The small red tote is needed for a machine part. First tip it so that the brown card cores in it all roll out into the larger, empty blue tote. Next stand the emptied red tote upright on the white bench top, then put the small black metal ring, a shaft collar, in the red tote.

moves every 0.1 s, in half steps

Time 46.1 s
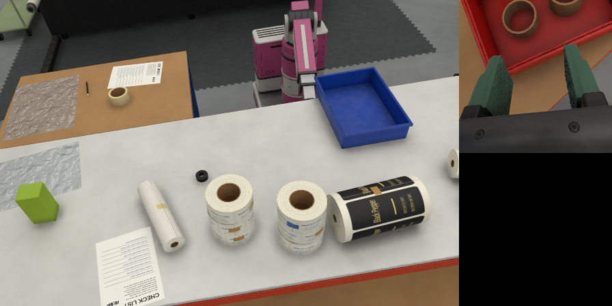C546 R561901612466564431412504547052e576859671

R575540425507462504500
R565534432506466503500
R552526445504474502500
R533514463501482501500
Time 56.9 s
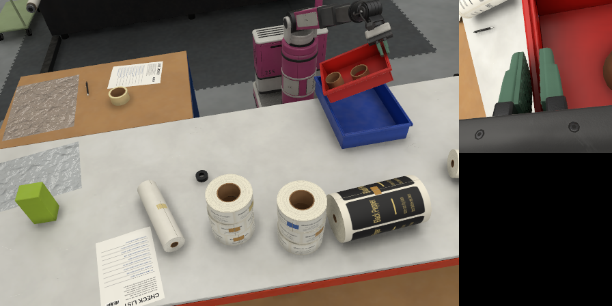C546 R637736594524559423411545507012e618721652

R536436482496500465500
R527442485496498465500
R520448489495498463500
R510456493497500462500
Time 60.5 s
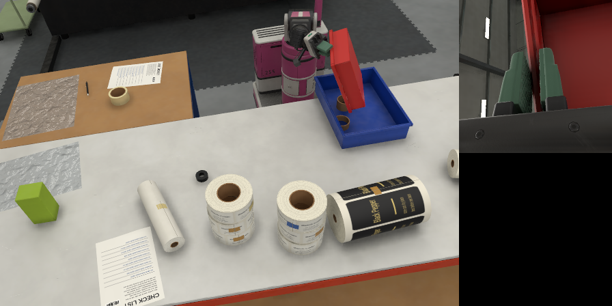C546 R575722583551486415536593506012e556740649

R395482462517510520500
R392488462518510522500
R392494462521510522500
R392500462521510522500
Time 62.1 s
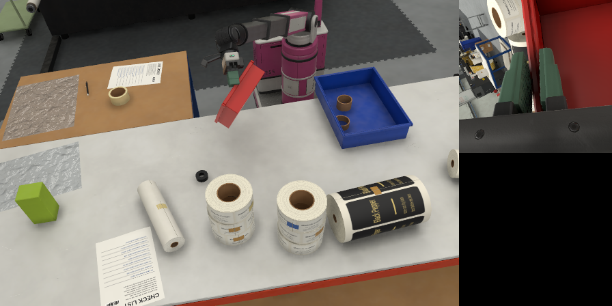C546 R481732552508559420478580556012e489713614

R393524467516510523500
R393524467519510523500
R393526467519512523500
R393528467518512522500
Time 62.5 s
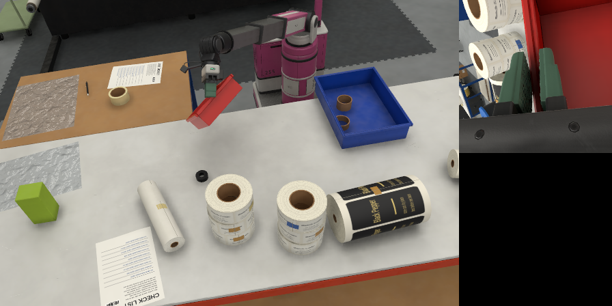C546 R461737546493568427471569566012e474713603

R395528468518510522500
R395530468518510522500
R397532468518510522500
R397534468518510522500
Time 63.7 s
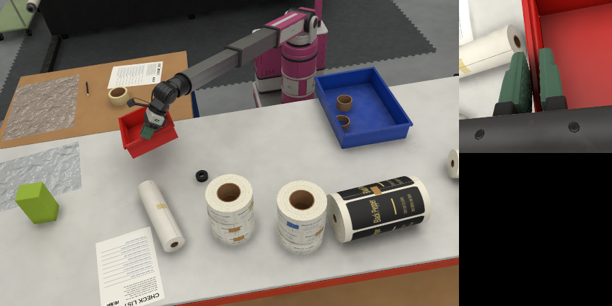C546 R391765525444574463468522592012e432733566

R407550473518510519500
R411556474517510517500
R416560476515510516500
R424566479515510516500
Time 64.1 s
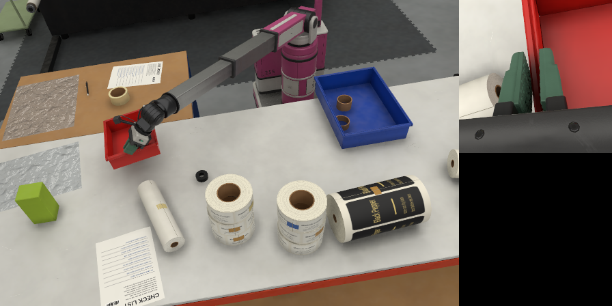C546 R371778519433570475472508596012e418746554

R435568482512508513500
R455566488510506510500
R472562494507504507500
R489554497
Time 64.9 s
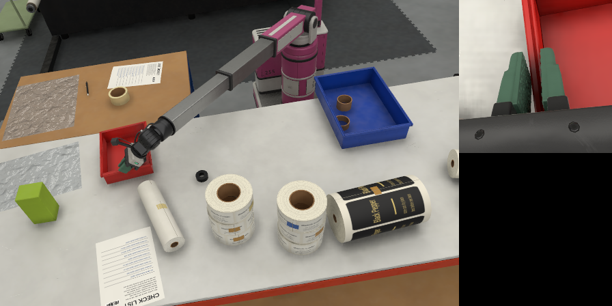C546 R362800516427566482476500597029e411770547

hold
hold
hold
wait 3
R506496500
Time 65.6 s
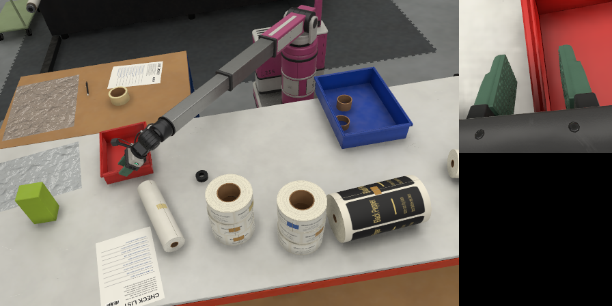C546 R362800516427566482476500597044e410770547

hold
hold
hold
R501474501
R504452502
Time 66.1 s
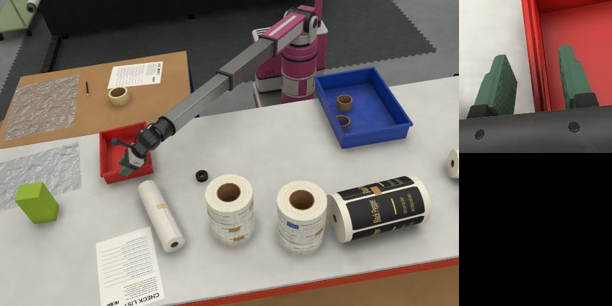C546 R362799516427566482476500597044e411769547

R518432502499496501500
R537428504499490501536
R563434508497484503500
R586454509497478503500
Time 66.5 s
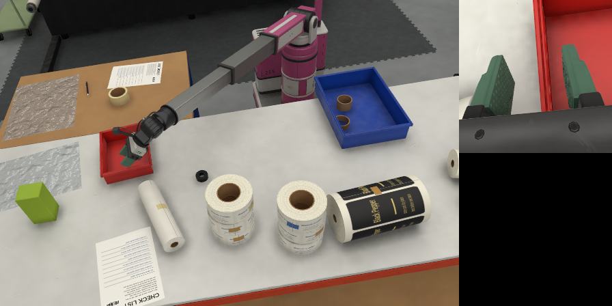C546 R369785517428565477470501595065e417757550

R600470509499476501500
R603484506499474501500
R606496504499474501500
R606504501499474501500
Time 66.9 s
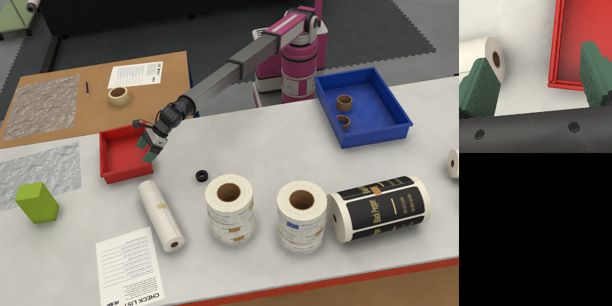C546 R391782519433564463453501588080e435754559

R606510498500476500500
R603516495500476500500
R602520494500476500500
R603524492500476500500
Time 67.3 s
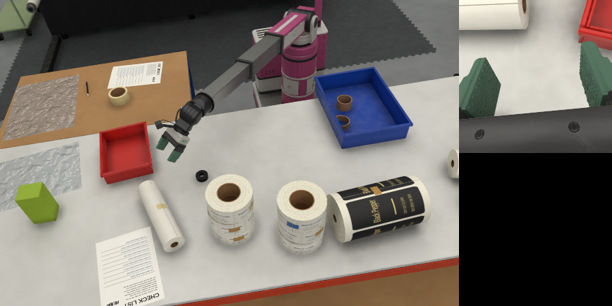C546 R413785519440564451438501578080e453758565

R603526492499478501500
R601526492499478501500
R595524492500478503500
R582522493500482503500
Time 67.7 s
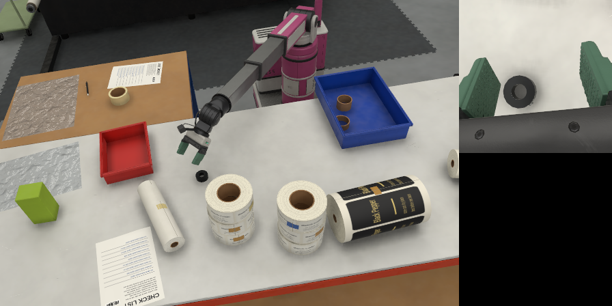C546 R434791517448563442426500567080e469764568

R567518494499486501500
R551512495499488501500
R528506498
hold
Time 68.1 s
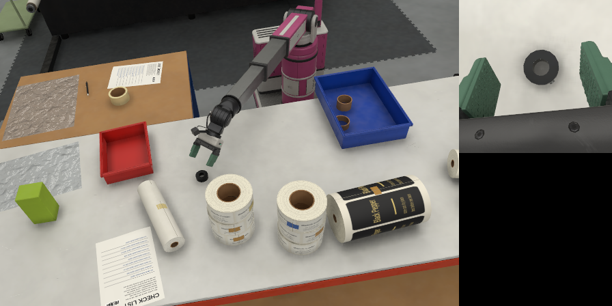C546 R444794517452562438421500561080e477768570

hold
hold
R496518493
R492538486
R488552481
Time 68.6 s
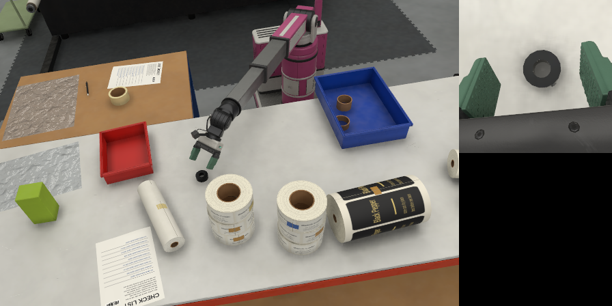C546 R444799515452562438421500561080e476772569

R488554481
R492550486
R497542491
R501528499
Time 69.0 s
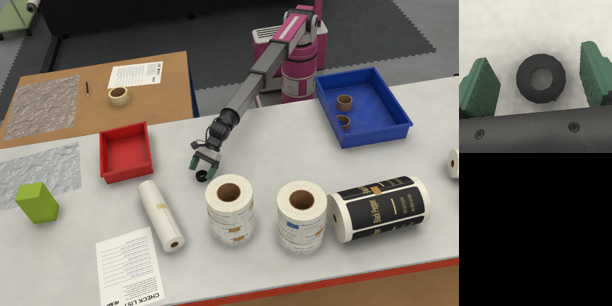C546 R442810512452562438421500561080e474782566

R501520501
R501510501
hold
hold
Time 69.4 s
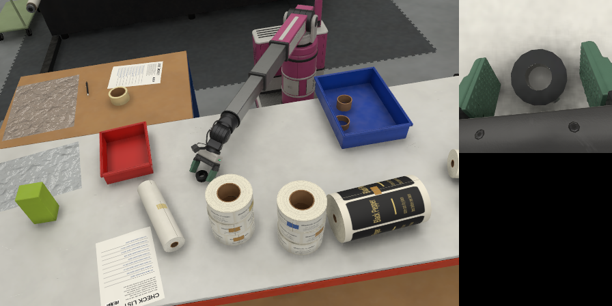C546 R442813512452562438421500561080e474784566

hold
R501496499500498500460
R501496499500498500460
R500498500500500500460
R501498501500500500460
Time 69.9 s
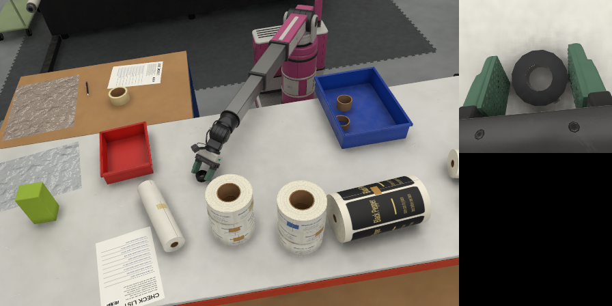C546 R442813512453562437420500560050e474784566

R501498501500500500460
R501498501500500500490
R501486499500500500490
R501464499500500500490
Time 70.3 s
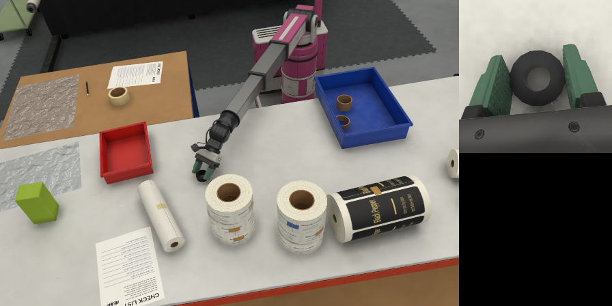C546 R442811512453562437420500560051e474784566

R503440500
R501428501
R501438501
R501468499
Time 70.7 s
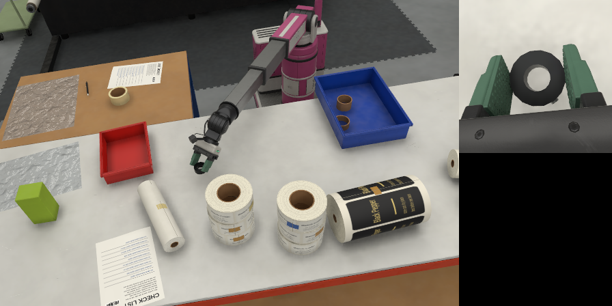C546 R442799512453562437420500560051e474772566

R501490499
hold
R501496501
R489492505500504500500
R462486512503508500500
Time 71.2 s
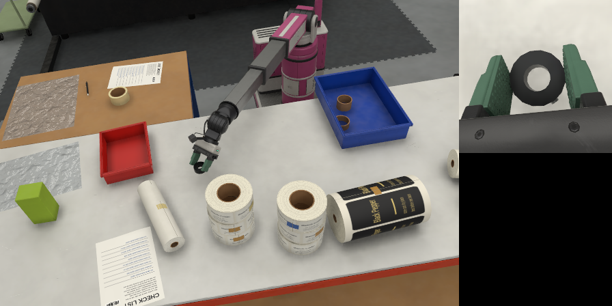C546 R441799512452562438421500561051e473771566

R435478518503512500500
R419474522503514500500
R410470528503516500500
R400470532504520502500
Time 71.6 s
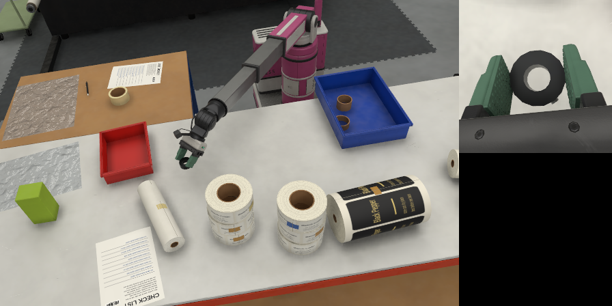C546 R424794517447564444427499568051e461767567

R395472535504520502500
R395474535503520500500
R395476537501520501500
R397480540500520503500
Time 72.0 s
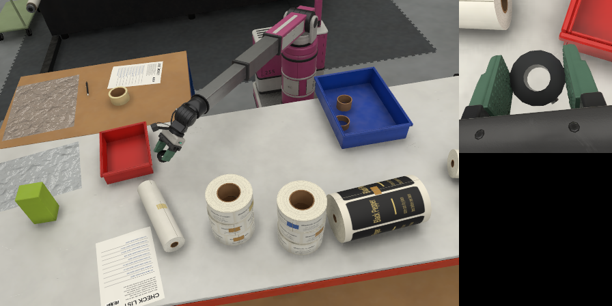C546 R401790524439565454438497578051e443762568

R396486545499518501500
R399492547500518500500
R399498550500520500500
R400504549499520501500
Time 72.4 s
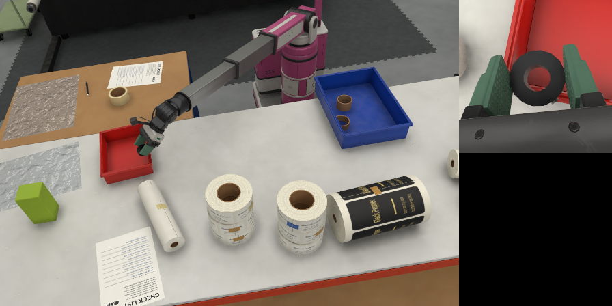C546 R378789534433564463449497586051e424761573

R399508545497520500500
R399510542496518501500
R399518536497516503500
R405532531497512503500
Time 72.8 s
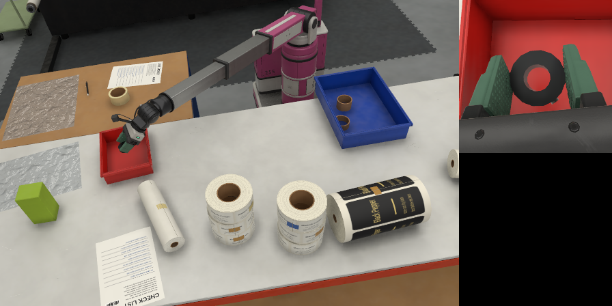C546 R356792542428563470461499592051e406764577

R423546521499510501500
R450556515499506501500
R476558507499504501500
R494554503
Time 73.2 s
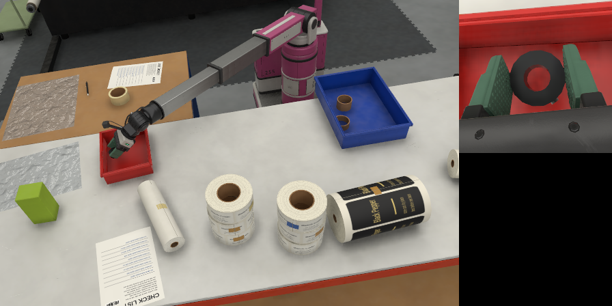C546 R344803545426562473466500594051e395776578

R501538501
R503526500
R501514499500500500523
hold
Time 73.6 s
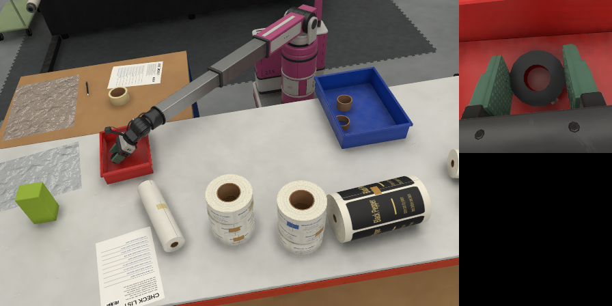C546 R343812546426562474466500594051e395783579

R503496500
hold
hold
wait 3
R501468501
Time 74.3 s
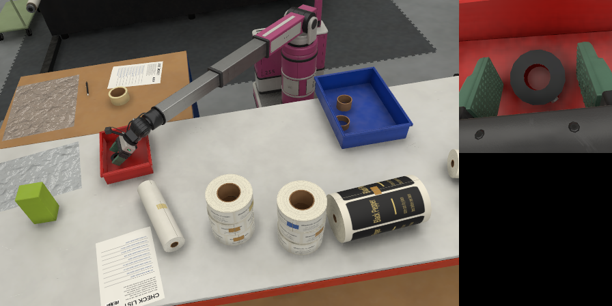C546 R343812546426562474466500594074e395783579

R503438500
R507412502
R514400503500500500520
R524390508
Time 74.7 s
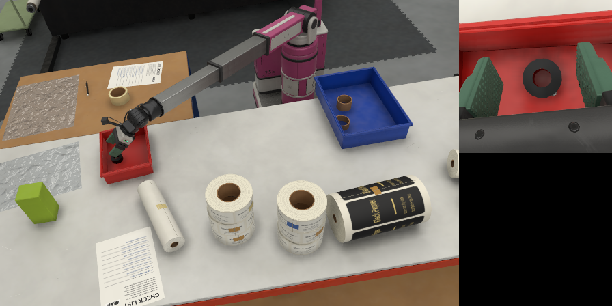C546 R345795546426562474466500594074e396768579

R532392511
R535398513
R534410512
R528430509
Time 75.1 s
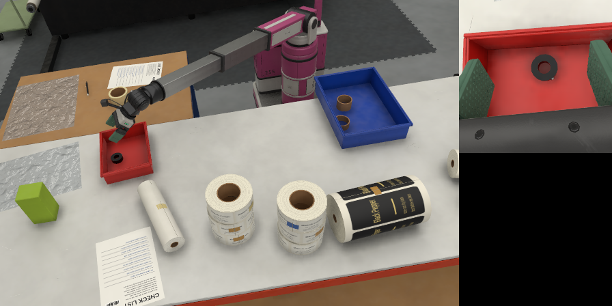C546 R351775549426562474466500594094e402749581

R523446506
R513470505
hold
hold
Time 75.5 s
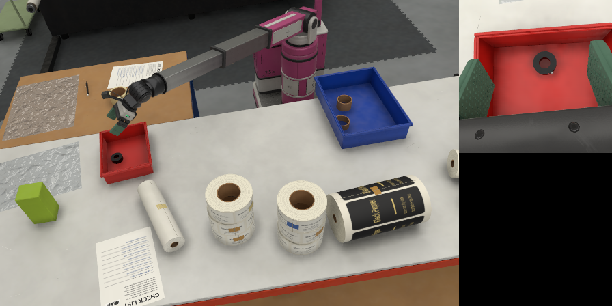C546 R354768550426562474467500594094e405742582

R501496499
hold
hold
hold
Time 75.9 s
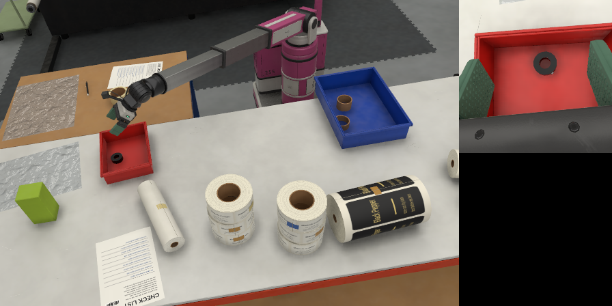C546 R354768549426562474466500594094e405742582

hold
hold
hold
hold
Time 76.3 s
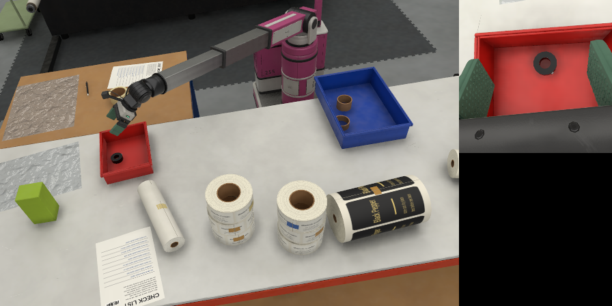C546 R354768549426562474466500594094e405742582

done
